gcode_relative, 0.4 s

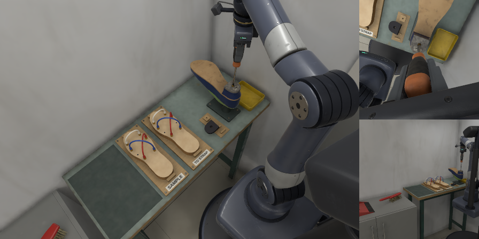R 387 -178 329, 1 0 -100, 59 -81 1, 29. Base. Camera 56 363 884, 43 -35 -83, -70 -71 -7

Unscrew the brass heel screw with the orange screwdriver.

G91 G1 X-0.6 Y-0.6 Z-0.4 A0.2 B-0.3 C15.6 S0.0
